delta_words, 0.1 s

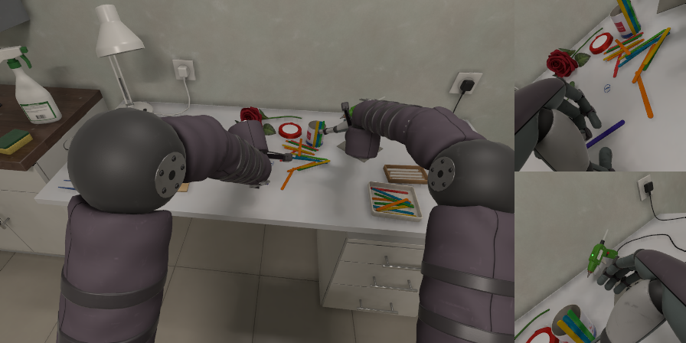R 253 526 773, -42 54 73, 87 0 50, 93, tips 15 -12 140, 21 96 141, 4 96 141, -12 97 136, -27 99 121. L 7 592 599, 0 100 0, -12 0 -99, 14, tips 15 -20 122, 16 -63 123, 7 -35 80, -9 -32 70, -22 -32 62. Camera 649, 0 68 73, 100 0 0

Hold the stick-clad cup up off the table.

R right 0t500500500i500500500m500500500r500500500 L right 0 open 1t500499500i500500500m500500500r500500501l500500500
